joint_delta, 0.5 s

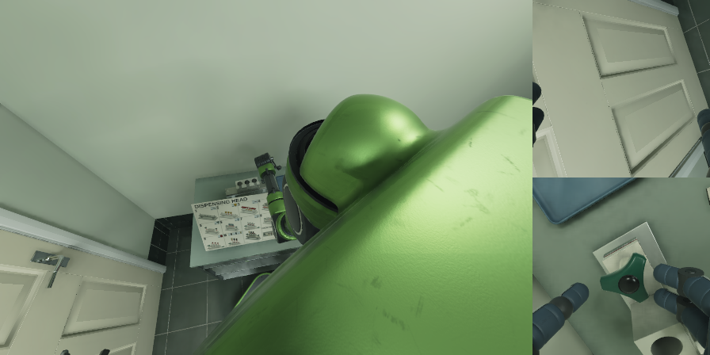R joints 38 8 81 -19 -54 -149, 458 -550 132, 0 0 -100, -47 88 0, 54, tips 0 -36 145, 12 35 146, -12 35 146. L joints 36 -13 114 2 -96 -20, 427 422 208, 68 18 -71, -68 -18 -71, 126, tips 0 75 145, 12 -74 147, -12 -74 147. Torso joints 838. Base. Head -52 55. Camera 77 -58 1014, 35 -45 -82, -79 -61 0

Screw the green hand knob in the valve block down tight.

R502502475498523503501t500499500i500500500m500500500 B500500500 E500500
